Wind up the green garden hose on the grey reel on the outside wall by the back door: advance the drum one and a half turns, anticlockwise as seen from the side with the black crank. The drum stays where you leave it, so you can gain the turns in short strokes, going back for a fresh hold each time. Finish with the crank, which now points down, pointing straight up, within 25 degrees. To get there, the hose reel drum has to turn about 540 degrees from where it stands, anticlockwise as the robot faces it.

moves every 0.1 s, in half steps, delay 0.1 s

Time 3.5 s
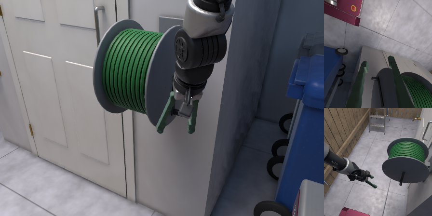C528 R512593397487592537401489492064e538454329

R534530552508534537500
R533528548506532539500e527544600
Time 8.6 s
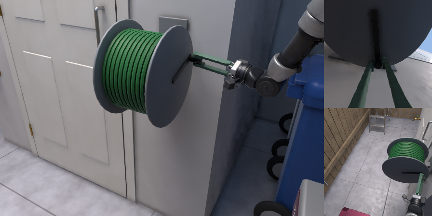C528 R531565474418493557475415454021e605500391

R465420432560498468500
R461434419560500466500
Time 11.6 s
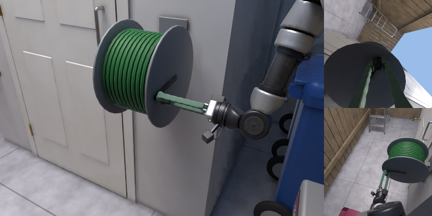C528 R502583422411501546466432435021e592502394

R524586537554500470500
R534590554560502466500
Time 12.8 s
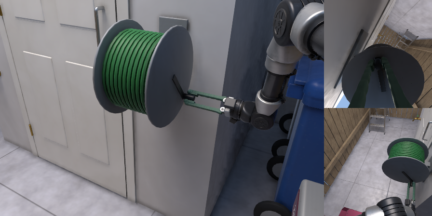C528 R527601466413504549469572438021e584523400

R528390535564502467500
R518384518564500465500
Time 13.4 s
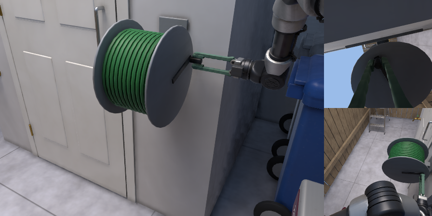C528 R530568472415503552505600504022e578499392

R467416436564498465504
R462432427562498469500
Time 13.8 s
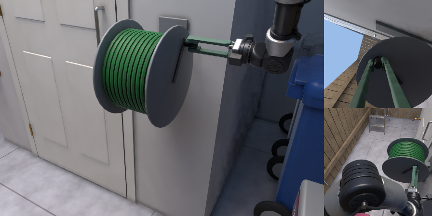C528 R522553458415500553530583548021e569481381

R468486440538496480500
R478494459526498487500
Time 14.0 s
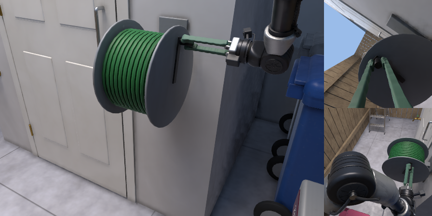C528 R518551451415499553537570561021e565476376

R488496479511498495500
R497498492502498500500
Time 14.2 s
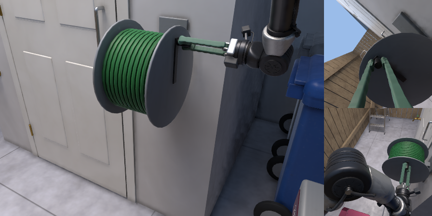C528 R517551448415499552540563567021e562474374

hold
hold
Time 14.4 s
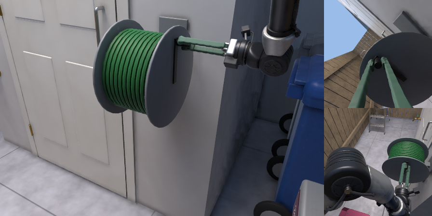C528 R516551447415499552540563567021e562474374

R500498498500498500516
hold
hold
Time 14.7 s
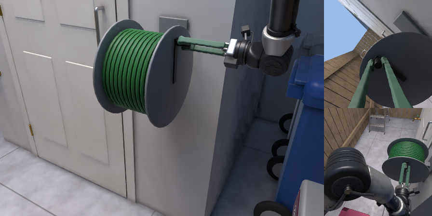C528 R516551447414499552540563567023e562474374

hold
R513498495500500500516
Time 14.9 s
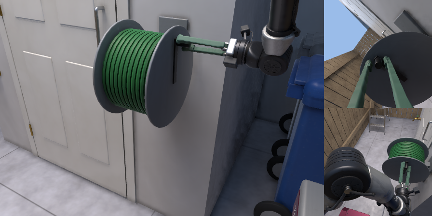C528 R516551447414499551539563567037e562474374

R526498487
R545500477496500498526
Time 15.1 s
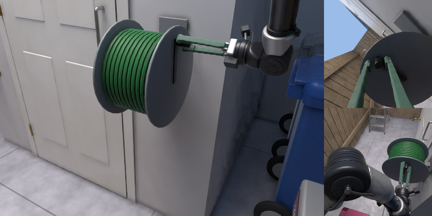C528 R517551447414499551539563567051e562474374

R564500467495500491500
R575498460493500487529
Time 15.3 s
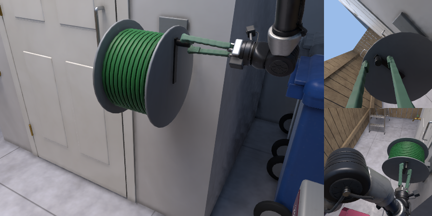C528 R521551444414500551540563566067e564473374

R577498456492500485500
R566500463492498485500
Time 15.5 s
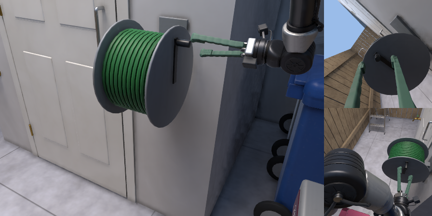C528 R529550440415506552543563565091e567469371

R549500473493498489500
R530500485495498493500
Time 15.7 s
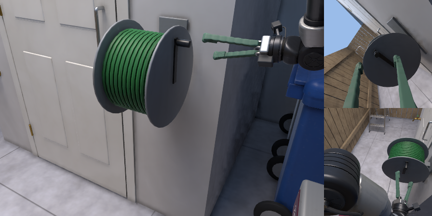C528 R537550436415512552547562563096e570466369

R513500493498500496500
R504500498500500498500
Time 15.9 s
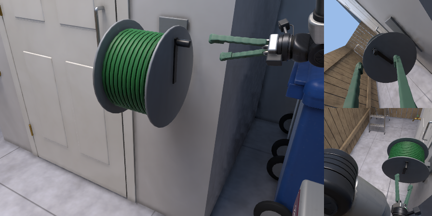C528 R540550434415515551548562562096e572465367

hold
hold
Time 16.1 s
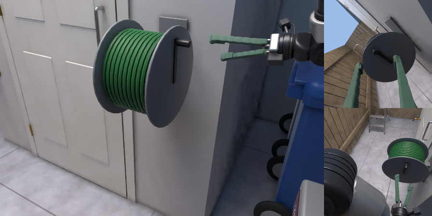C528 R540551434416516551549562562096e572464367

hold
hold
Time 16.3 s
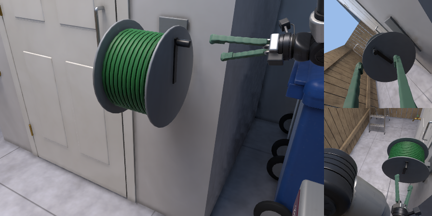C528 R540551434415516551549562562096e572464367

hold
hold
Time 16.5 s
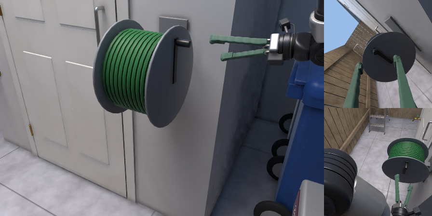C528 R540551434415516551549562562096e572464367

hold
hold
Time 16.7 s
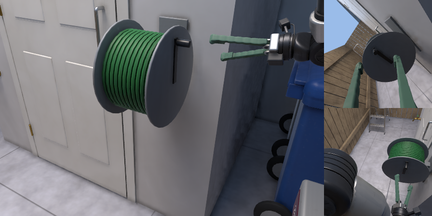C528 R540551434415516551549562562096e572464367

hold
hold
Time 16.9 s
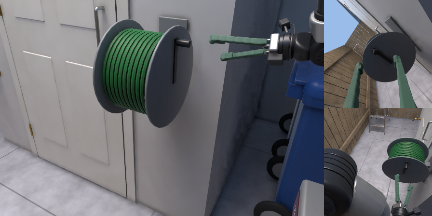C528 R540551434415516551549562562096e572464367

done
